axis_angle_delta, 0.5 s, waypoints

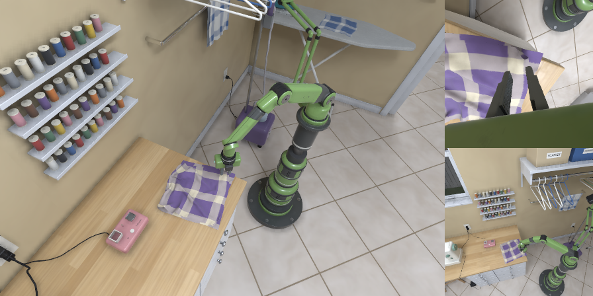R 500 96 801, 0 -5 -100, -99 17 -1, 26. Camera 816 718 1866, -26 -56 -78, -94 35 6

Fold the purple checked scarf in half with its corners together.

position: 1.6 -0.3 -2.2; rotation: 0.03 0.01 1.00 26.7
